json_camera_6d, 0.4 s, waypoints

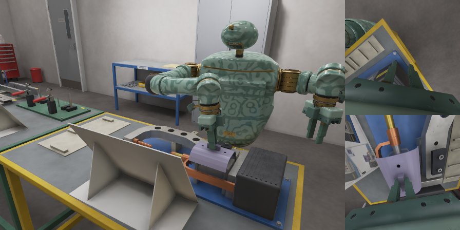R 146 106 787, 13 95 28, 52 -30 80, 13. L 495 78 769, -2 93 36, 19 36 -91, 30. Base. Camera 545, 2 -93 -36
{"right": {"position": [0.146, 0.106, 0.787], "rotation": [-0.847, -0.038, 0.530, 0.515, -0.303, 0.802], "gripper": 0.013}, "left": {"position": [0.495, 0.078, 0.769], "rotation": [0.981, -0.055, 0.183, 0.191, 0.358, -0.914], "gripper": 0.030}, "base": [0.000, 0.000, 0.000]}

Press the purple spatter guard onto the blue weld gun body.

{"right": {"position": [0.145, 0.114, 0.791], "rotation": [-0.846, -0.028, 0.532, 0.515, -0.297, 0.804], "gripper": 0.000}, "left": {"position": [0.495, 0.078, 0.769], "rotation": [0.981, -0.056, 0.183, 0.191, 0.358, -0.914], "gripper": 0.030}, "base": [0.000, 0.000, 0.000]}
